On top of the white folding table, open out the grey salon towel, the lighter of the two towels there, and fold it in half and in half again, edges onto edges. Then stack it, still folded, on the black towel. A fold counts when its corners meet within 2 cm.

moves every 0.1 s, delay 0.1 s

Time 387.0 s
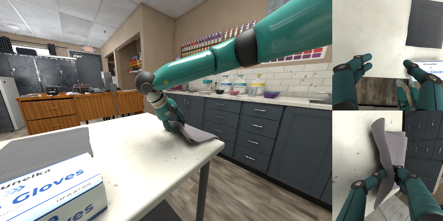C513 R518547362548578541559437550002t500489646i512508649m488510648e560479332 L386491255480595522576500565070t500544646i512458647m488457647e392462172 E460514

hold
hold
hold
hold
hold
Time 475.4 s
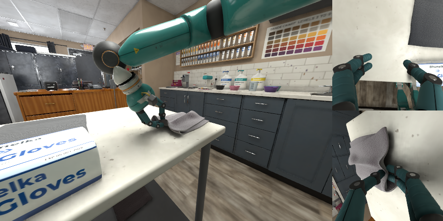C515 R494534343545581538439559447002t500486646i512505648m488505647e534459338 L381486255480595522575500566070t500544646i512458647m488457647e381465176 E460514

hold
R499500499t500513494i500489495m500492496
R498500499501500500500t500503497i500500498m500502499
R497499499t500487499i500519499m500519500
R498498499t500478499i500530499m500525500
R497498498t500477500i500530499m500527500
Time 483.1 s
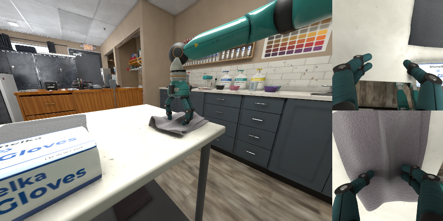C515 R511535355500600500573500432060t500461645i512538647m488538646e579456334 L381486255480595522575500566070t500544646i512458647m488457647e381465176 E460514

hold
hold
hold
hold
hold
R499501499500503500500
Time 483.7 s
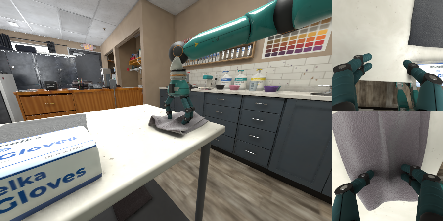C515 R511537356500600500573500431060t500461645i512538647m488538646e579459334 L380489257480595523576500565070t500544646i512458647m488457647e379467179 E460514

R497501498500508500500
R495502497500513500500
R493502497500516500500
R492501496500517500500
R492501496500518500500
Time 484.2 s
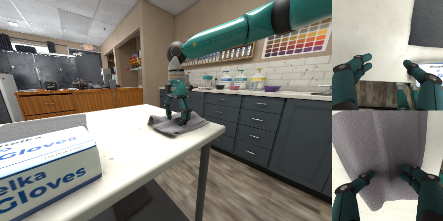C515 R509537354500600500557500418060t500461645i512538647m488538646e578460335 L380489257480595523576500565070t500544646i512458647m488457647e379467179 E460514

R492502496500518500500t500499501
R492502496500518500500
R492501496499518500500
R492502496499518500500
R492502496500518500500
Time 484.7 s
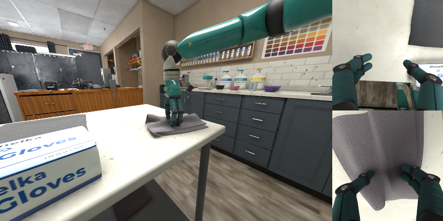C515 R505537352500600500527500404060t500461646i512538647m488538646e575461336 L380489257480595523576500565070t500544646i512458647m488457647e379467179 E460514

R492502496500518500500
R493502496499518500500i500500499
R493501496499518500500t500500499
R492502495500518500500t500501499
R492502495500518501500i500502500
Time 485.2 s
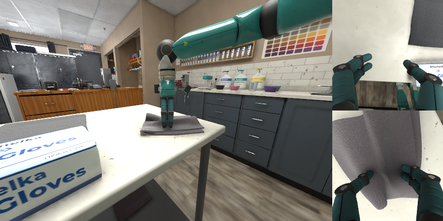C515 R501537350500600500494500400061t500459646i512537646m488538646e572462337 L380489257480595523576500565070t500544646i512458647m488457647e379467179 E460514

R492501496499518501500t500502500
R492501496499519500500t500502500i500502501
R492501496500519500500
R492502496500518500500t500503501
R492502496499518500500t500503500
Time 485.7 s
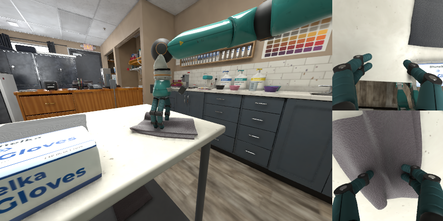C515 R497538348500600501461501408061t500460645i512538646m488538646e569462338 L380489257480595523576500565070t500544646i512458647m488457647e379467179 E460514

R492501496499518500500
R493502495500518500500m500500501
R493502495500518501500
R493501496500516501500
R494502497499513500500
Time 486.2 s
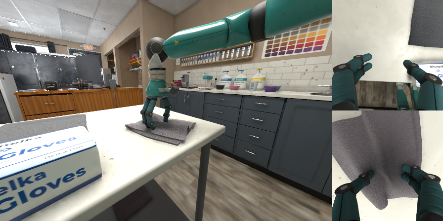C515 R493537346500600501433500426059t500462645i512538647m488538647e565463339 L380489257480595523576500565070t500544646i512458647m488457647e379467179 E460514

R496502498499510500500
R497502498500507500500
R498502498500504500500m500500499
Rt500500501
R500502500499501500500m500500499
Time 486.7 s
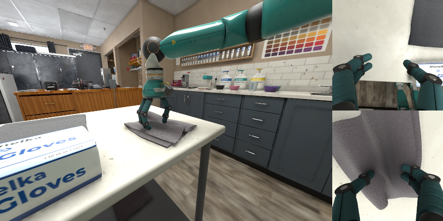C515 R491538345500600501424500435059t500462645i512538647m488538647e563464339 L380489257480595523576500565070t500544646i512458647m488457647e379467179 E460514

hold
R500500500500500500500t500502500i500500501m500498500
R500493500i500499500m500499500
R501483499499500501500t500507499i500495500m500495500
R502475498499497501500t500511498i500491498m500492499
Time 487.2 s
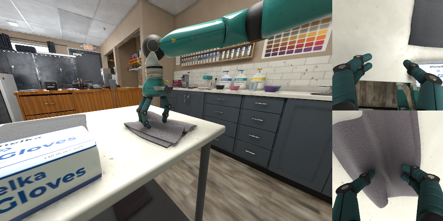C515 R491535345500600500424500436057t500463646i512537647m488537646e563463339 L380489257480595523576500565070t500544646i512458647m488457647e379467179 E460514

R503472498500492500500t500512498i500490499m500490499
R503477497500489500500t500500501i500499500m500500501
R502488498499492500500t500494501m500502501
hold
hold
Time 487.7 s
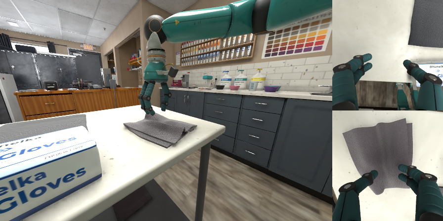C515 R493525344500600499432499426047t500468645i512532646m488532647e566459338 L380489257480595523576500565070t500544646i512458647m488457647e379467179 E460514

R501497499500496500500
R502493499501492500500
R503491498501488500500
R504490497500485500500
R505490496500485500500
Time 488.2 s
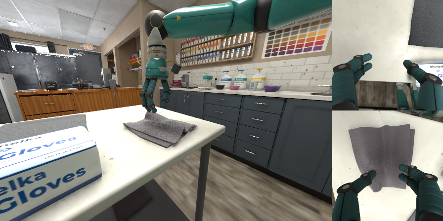C515 R494522343500600500443500418049t500466645i512532646m488533647e567458337 L380489257480595523576500565070t500544646i512458647m488457647e379467179 E460514

R505490496500485500500
R505490496500484499500
R505490497500484499500
R505490497500485500500
R505490496500485500500
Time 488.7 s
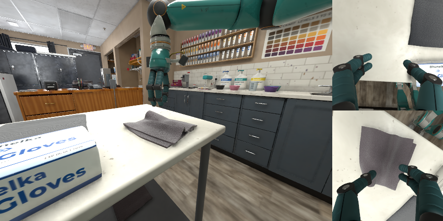C515 R496516341500600500470500405049t500466645i512532646m488533647e570456336 L380489257480595523576500565070t500544646i512458647m488457647e379467179 E460514

R505490496500484500500
R505491496500485500500
R504492497500487500500
R503494497499490500500
R502496498499493500500
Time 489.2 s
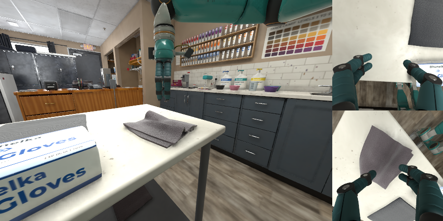C515 R499511339500600500496500400049t500466645i512532646m488533647e573454335 L380489257480595523576500565070t500544646i512458647m488457647e379467179 E460514

R502497499500495499500
hold
R500499500500499500500
R500500500
hold
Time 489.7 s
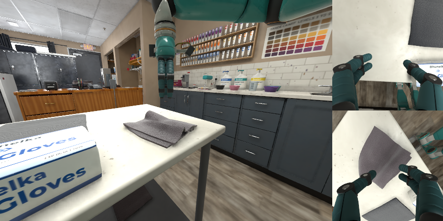C515 R500510339500600500503500400049t500466645i512532646m488533647e573454335 L380489257480595523576500565070t500544646i512458647m488457647e379467179 E460514

R500500500500499500500t500496500i500505500m500505500
R501500500500496500500t500494500i500507500m500506500
R503499500500492500500i500506500m500506500
R505498499500488500500
R507498499500486500500
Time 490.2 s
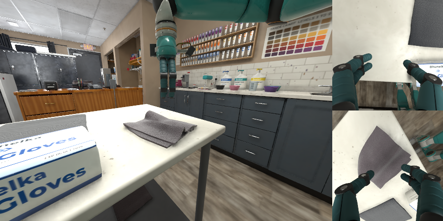C515 R500510339500600500512500401060t500461645i512538646m488538647e574454335 L380489257480595523576500565070t500544646i512458647m488457647e379467179 E460514

R507498499499485500500
R506498499499484500500
R506498499500484499500e505496497
R507498499500484499500
R507497499500484500500
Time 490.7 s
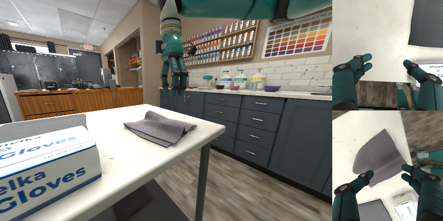C515 R504509338501600499540499408062t500460645i512539646m488539647e577453333 L380489257480595523576500565070t500544646i512458647m488457647e379467179 E460514

R507498499499484500500
R506498500499484500500
R506498500500484500500
R506498499500484499500
R507498498500485499500
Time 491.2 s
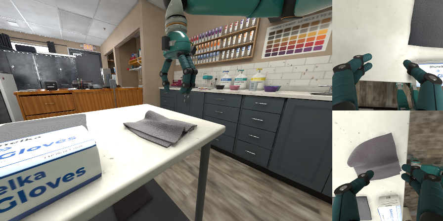C515 R507507338501600499566499425062t500460645i512539646m488539647e581452332 L380489257480595523576500565070t500544646i512458647m488457647e379467179 E460514

R506498499499487500500
R504498500499490500500
R502499500500493500500
R502499500500495500500
R501500500500497500500
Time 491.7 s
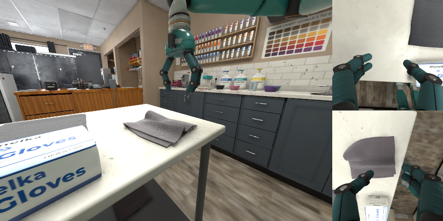C515 R510507337502600498580498440062t500460645i512539646m488539647e582452331 L380489257480595523576500565070t500544646i512458647m488457647e379467179 E460514

hold
R500500500
hold
R500501500 L500501500
R500507500e499509503 L500507500e499506501
R500516500499500499500e498524506 L499517501499500499500e497516503
R500524500e497533508 L499525501e495523503
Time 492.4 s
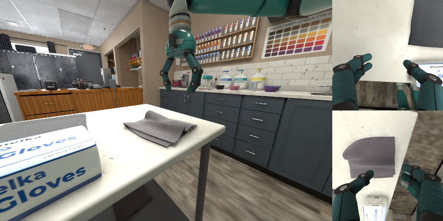C515 R510508337502600499581498441062t500460645i512539646m488539647e583453331 L380490257480595523576500565070t500544646i512458647m488457647e379468179 E460514

R500527500e499537507 L500526501e495526502
R500521500500500500500e500532505 L500520500e496523502
R501518500e500527504 L500518499e496521502
R500518500e500528503 L501518499e496522502
R500520500e500530503 L500519500e497523503
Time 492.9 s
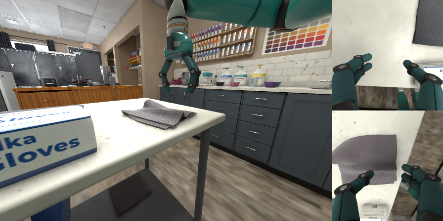C515 R508506339503600497581496441062t500460645i512539646m488539647e580457337 L378489259481596522576500565070t500544646i512458647m488457647e375467181 E460514

R500520500500500501500e500530503 L500518500e497523503
R500518500e500530503 L501517500e497522503
R500512499e498527503 L501512499501500501500e498519503
R500505499501500500500e498519503 Le499512501
Re499509502
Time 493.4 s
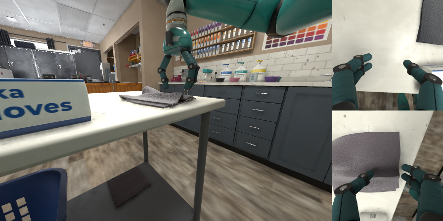C514 R508501338502600498580497441062t500460645i512539646m488539647e580458337 L378484259481595523576500564070t500544646i512458647m488457647e372465182 E460514

hold
L500502500
R500501500
E529500
hold
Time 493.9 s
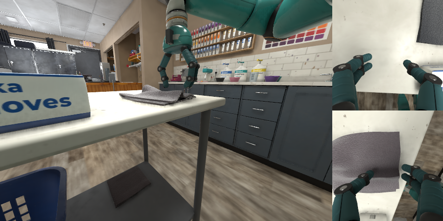C514 R508500338502600499581498441062t500460645i512539646m488539647e580459337 L378482259480595523576500565070t500544646i512458647m488457647e372464183 E460514

hold
hold
hold
hold
R500504500
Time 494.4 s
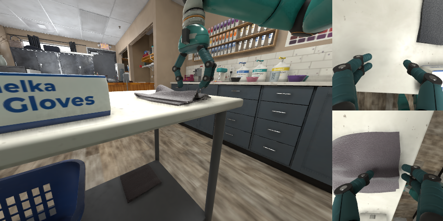C514 R518500337502600498575498434062t500460645i512539646m488539647e589459330 L381482269482595525582500558070t500544646i512458647m488457647e369464194 E466514

R500508501
R500510501
R500510500
hold
R500502500
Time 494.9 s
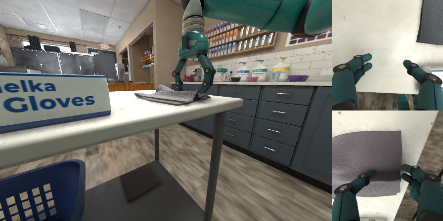C514 R518505337502600498575497434062t500460645i512539646m488539647e589460330 L381483269482595525582500558070t500544646i512458647m488457647e369464194 E466514

hold
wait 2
R500502500
R500504500
R500506500
R500506500
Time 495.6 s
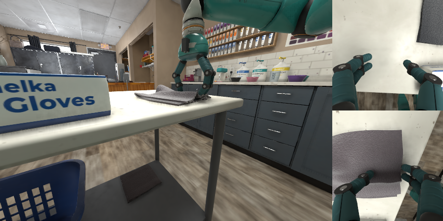C514 R518506337502600498575497434062t500460645i512539646m488539647e589460330 L381483269482595525582500558070t500544646i512458647m488457647e369464194 E466514

R500505500
R500505500
R500506500
R500506500
R500499500
